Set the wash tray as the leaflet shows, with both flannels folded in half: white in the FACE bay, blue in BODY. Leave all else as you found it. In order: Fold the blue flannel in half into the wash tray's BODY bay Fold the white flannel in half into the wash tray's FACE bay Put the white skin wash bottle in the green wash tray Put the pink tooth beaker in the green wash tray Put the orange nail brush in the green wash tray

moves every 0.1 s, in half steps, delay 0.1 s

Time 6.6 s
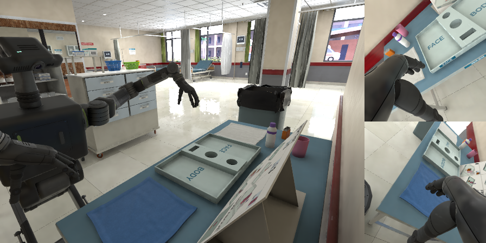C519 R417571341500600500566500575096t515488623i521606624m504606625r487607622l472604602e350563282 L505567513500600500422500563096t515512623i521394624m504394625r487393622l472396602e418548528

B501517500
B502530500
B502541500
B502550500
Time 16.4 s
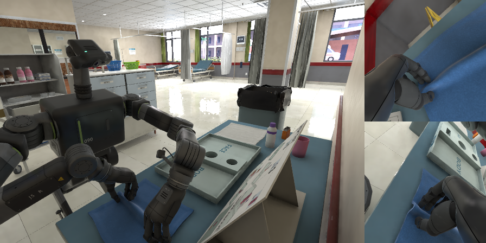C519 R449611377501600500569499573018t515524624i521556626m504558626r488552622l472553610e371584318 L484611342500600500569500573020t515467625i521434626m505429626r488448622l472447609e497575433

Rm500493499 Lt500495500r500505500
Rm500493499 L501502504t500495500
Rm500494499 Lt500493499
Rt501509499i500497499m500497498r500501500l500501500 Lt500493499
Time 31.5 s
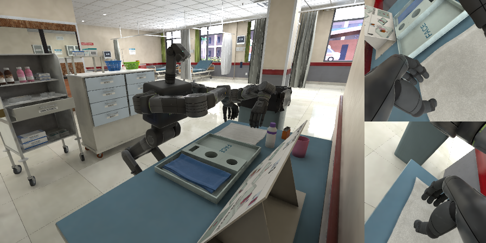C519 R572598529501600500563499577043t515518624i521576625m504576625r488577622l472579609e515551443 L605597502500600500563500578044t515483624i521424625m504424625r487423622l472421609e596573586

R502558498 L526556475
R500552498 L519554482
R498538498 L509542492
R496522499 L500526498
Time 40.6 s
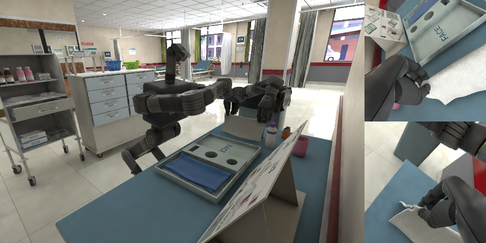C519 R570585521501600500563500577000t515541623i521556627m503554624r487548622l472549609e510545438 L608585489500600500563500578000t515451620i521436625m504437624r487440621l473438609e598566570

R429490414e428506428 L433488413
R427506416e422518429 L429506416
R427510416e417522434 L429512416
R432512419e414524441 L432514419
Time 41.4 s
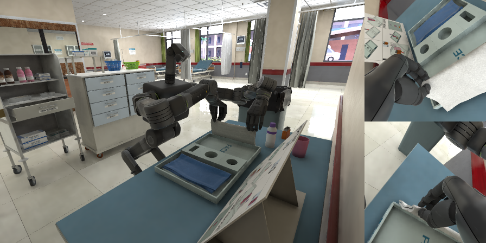C519 R543584487501600500563500577000t515541623i521556627m503554624r487548622l472549609e476550412 L582584455500600501563500578000t515451620i521436625m504437624r487440621l473438609e592564543

R446538437e414534475 L445536435
R452550442e419534482 L451548442
R458556451 L458554451
R466562462 L469562463
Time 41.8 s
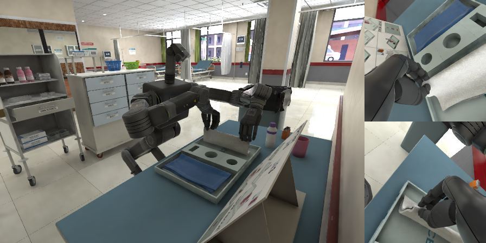C519 R531593472501600500563500577000t515541623i521556627m503554624r487548622l472549609e454558406 L569593440500600501563499578000t515451620i521436625m504437624r487440621l473438609e584567530

R476558472 L476560472
R482554481 L482554481
R487546486 L487546486
R493526493 L493528493
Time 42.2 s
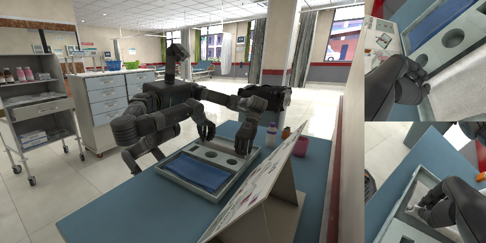C519 R526604466501600500563500578000t515541623i521556627m503554624r487548622l472549609e448563406 L565604435500600501563500578000t515451620i521436625m504437624r487440621l473438609e581572527

hold
hold
R500500500
hold
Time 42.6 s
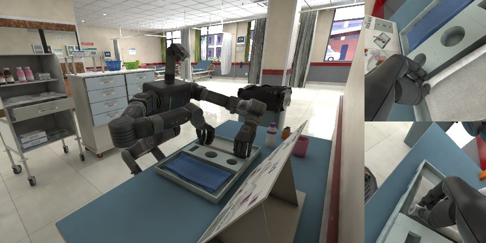C519 R526607465500600500563500578000t515541623i521556627m503554624r487548622l472549609e446564406 L564606434500600499563501578000t516451621i521437625m504439623r487440621l473438609e581573526

L498510502
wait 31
L498510500504502499500
Rt503525488i499481492m501496498r500503500l500504501 Lt503485492i499515495m500503499r500499500
Rt501506497i500496497m501504500r500508500l500507500 Lt501503500i500506498m500499501r500497500l500497500
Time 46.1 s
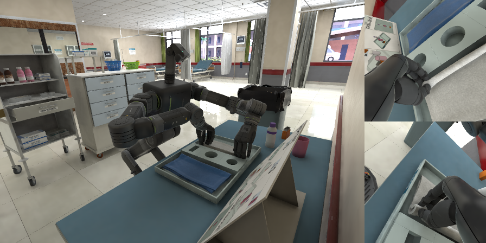C519 R526607465501600500563500577000t515541623i521556627m503554624r487548622l472549609e446564406 L564606434500600499563501578000t516451621i521437625m504439623r487440621l473438609e581574526

Rt499490501i498508499m501510501r500519502l500514500 Lt500517503i500499500m500497502r500495500l500495500
Rt499487501i495511499m500510501r500514500 Lt499519503m500495502
Rt500486502i497509499m500508501l500510500 Lt499518503i500497501m500493503
Rt500493500i499504499m500503500 Lt499508502m499492504
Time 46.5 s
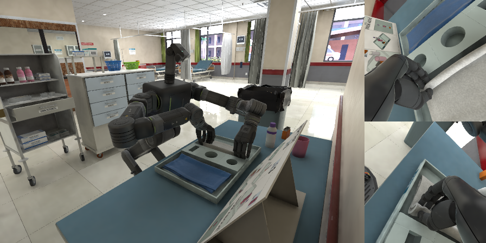C519 R525607465500600500563500577013t515534624i522562626m504563625r487564623l472562609e446564406 L564606433500600499563501577011t516465623i521437625m504441623r487436621l473433609e580573526

Rt500497500m500499500 Lt500501501m499491504
Ri500499500m500499500 Lt500498500m499490504
Lm499490504
R500496500t500497501 L498508502m499489504
R500478500l501501500 L498492502m499488504
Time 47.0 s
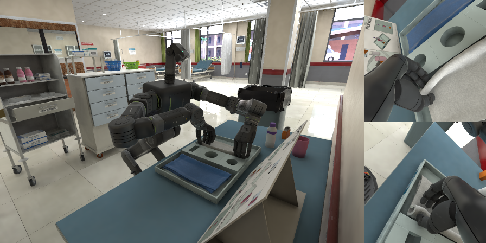C519 R526607465500600500563500577020t515530624i521565625m504565625r487565622l472567609e446564406 L564606433500600499563501577019t515472625i521435626m504440624r487435621l473433609e580573526

R500456498t500497501 L500468500t500501500i500499500m499486504r500498500l500498500e501474494
R495432495t500499500 L505438503502496500500t500503500i500497500m500484503r500497500l500497500e505456495
R487418486t500501500 L512416512502494500500t500501500i500499500m500494501r500498500l500499500
R468424461 L536412530500490498500t500506500i500494500m501500498r500494500l500494500
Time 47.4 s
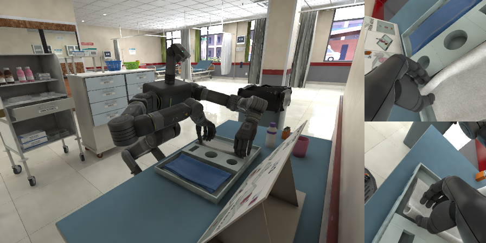C519 R525600464500600500563500577023t515527625i521565625m504565625r487565622l473567609e446561406 L564601433500600500563500578028t515473625i521434626m503426628r487433621l473431609e581569525

R449446434e426482506 L559422546500486500500t500502500i500498500m500506498r500498500l500498500
R439468414502500502500e408490511 L580434556500482500500t500507500i500494500m500500498r500494500l500493500
R436482406 L585444561502482500500t500502500i500499500m500502499r500499500l500499500
R436490408 L589454563502484500500t500506500i500494500m500495500r500494500l500494500
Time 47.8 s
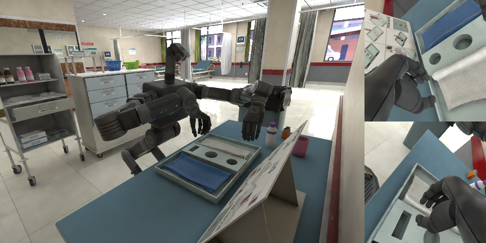C519 R517588452501600500563499577022t515528625i521565625m504565625r487565622l473567609e433557407 L575585441500600500555500583034t515477625i521429626m504428626r487429621l473427609e586561532

R439490416 L591458564502484500500t500501500i500499500m500499500r500499500l500499500
R451488434 L591460564500484500500t500506500i500494500m500494500r500494500l500494500
R465488452 L591464562500484500500t500510500i500490500m500490500r500490500l500491500
R480492471 L591472562500484500500t500515500i500486500m500486500r500485500l500487500e516478540
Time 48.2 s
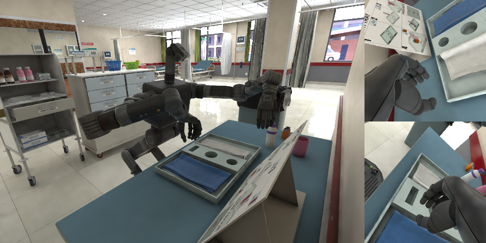C519 R504586435501600501563499577022t515528625i521565625m504565625r487565622l473567609e417558411 L594576453501600501545499589042t515481625i521425626m504424626r487424621l473422609e591557542

L584480560502486500500
L566498549502488500500r500495500
L543514533500490500500l500499500
L520516519l500499500
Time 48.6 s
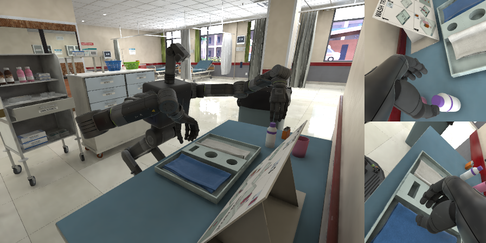C519 R502585431500600501563499577022t515528625i521565625m504565625r487565622l473567609e415557412 L611572464500600501536499593070t515496625i521411626m504411626r487410621l472409609e594554550

L508506509
hold
hold
hold
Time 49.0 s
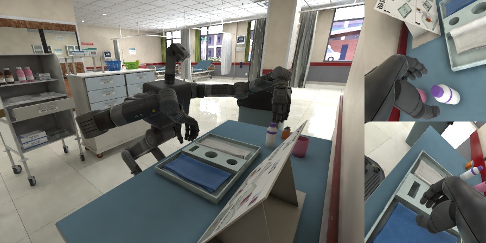C519 R502585431500600501563499577022t515528625i521565625m504565625r487565622l473567609e415557412 L614575466500600501534499594071t515497625i521411626m504411626r487410621l472409609e595556552

hold
R501498504
R501496506 L501498504
hold
hold
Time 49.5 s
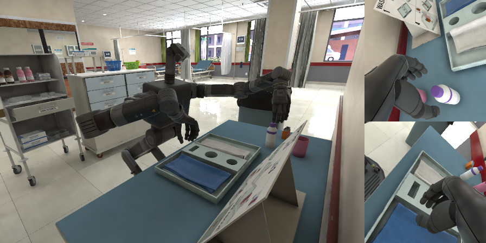C519 R502585431500600501563499577022t515528625i521565625m504565625r487565622l473567609e416557412 L614575466500600501534499594071t515497625i521411626m504411626r487410621l472409609e595556552

R500498502 L499498504
hold
L498500502
L497512505
L495526507498498500500
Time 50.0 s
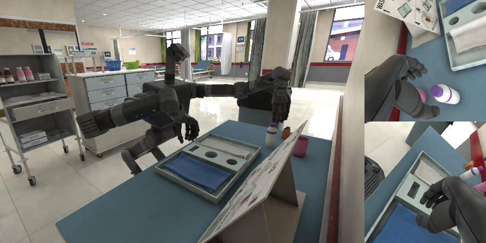C519 R502585431500600501563499577022t515528625i521565625m504565625r487565622l473567609e416557412 L614575466500600501534499594071t515497625i521411626m504411626r487410621l472409609e595556552

L496540509
L496550509
L497554507
L499554504
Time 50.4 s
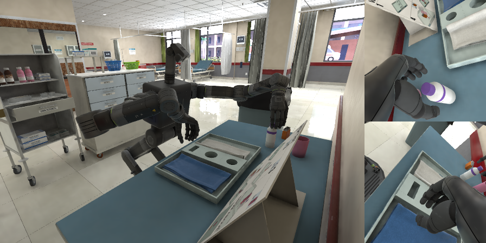C519 R502585431500600501563499577022t515528625i521565625m504565625r487565622l473567609e416557412 L613584467500600501533499594071t515497625i521411626m504410626r487410621l472409609e596561555

L500546502e500520510
L498536502
L498518502
hold
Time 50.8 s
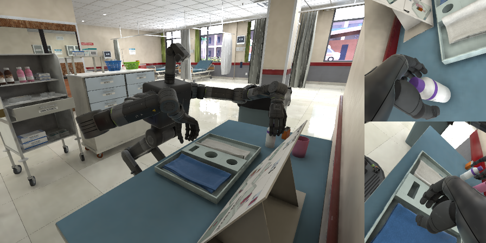C519 R502585431500600501563499577022t515528625i521565625m504565625r487565622l473567609e416557412 L613593467500600501533499594071t515497625i521411626m504410626r487410621l472409609e596566557

hold
Lt500499500i500501500m500502500r500503500l500502501
Lt500493500i500506500m500508500r500508500l500508501
Lt500489500i500510500m500512500r500512500l500512501
Lt500489500i500510500m500512500r500512500l500511500
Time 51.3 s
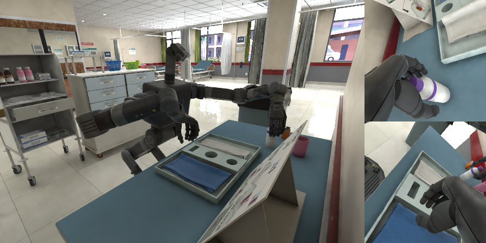C519 R502585431500600501563499577022t515528625i521565625m504565625r487565622l473567609e416557412 L613593467500600501533499594062t515493625i521415626m504416626r487416621l473415610e596567558

Lt500490500i500511500m500512500r500512500l500509499
Lt500490500i500505500m500506500r500505500l500502499
Lt500496500i500506500m500501500r500504500l500504500
Lt501497499i500504499m500503499r500504500l500505500
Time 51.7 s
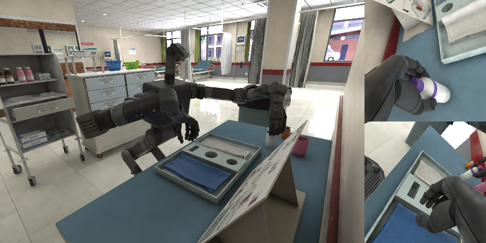C519 R502585431500600501563499577022t515528625i521565625m504565625r487565622l473567609e416557412 L613593467500600501533499594040t515481625i521426626m504426626r487428622l472425609e596567557

Lt502484496i500511497m501508497r500505500l500506500
Lt502477494i499513497m501510497
L501496504m500508498
L501480504t501477494i499513497m500510498r500502500l500502500
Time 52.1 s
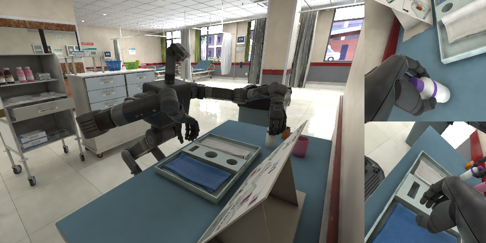C519 R502585431500600501563499577022t515528625i521565625m504565625r487565622l473567609e416557412 L613593467500600501533499594037t515480624i521428625m504428625r487433622l472431609e596567557

L498460502t501479495
L498448500t501480495i500513497m501510497
L498448502m501509497
L498464502
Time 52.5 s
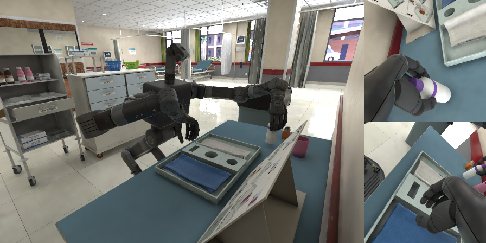C519 R502585431500600501563499577022t515528625i521565625m504565625r487565622l473567609e416557412 L613585467500600501533499594037t515480624i521428625m504428626r487434621l472432609e596563556

L498482502t501478495i499513497m500510497
hold
hold
L486486492498500498500t501480495i499512497m501509497
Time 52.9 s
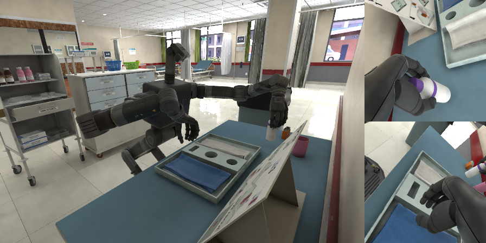C519 R502585431500600501563499577022t515528625i521565625m504565625r487565622l473567609e416557412 L613583467500600501533499594037t515480624i521428625m503428626r487434621l472432609e596562556

L470476481497500496500t501482496i500511498
L449468467495500495500
L433470458495500493500t500482496m501508498
L419474448495500493500t500483496e493488471
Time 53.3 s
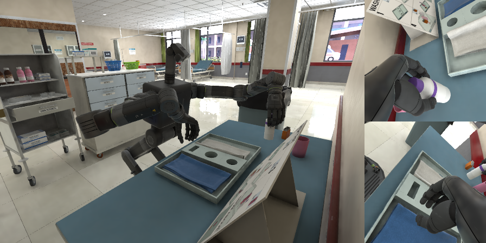C519 R502585431500600501563499577022t515528625i521565625m504565625r487565622l473567609e416557412 L606579462503600498533501595037t515480624i522428625m504428626r487434621l472432609e595561554

L412478441495500493500i499510498e489486463
L409482440495500493500t501484497e486486456
L409484440495500493500i499509498e483490450
L409488440495500495500e478492447
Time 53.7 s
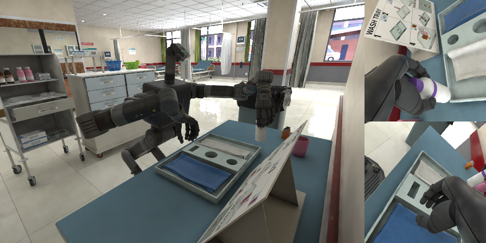C519 R502585431500600501563499577022t515528625i521565625m504565625r487565622l473567609e416557412 L588575450508600495533502594037t515480624i522428625m504428626r487434621l472432609e593558547

L411490439493500495500t501484497e475490444
L411490439493500493500e471486442
L411496439495500493500e466488439
L411500439495500495500e462488438
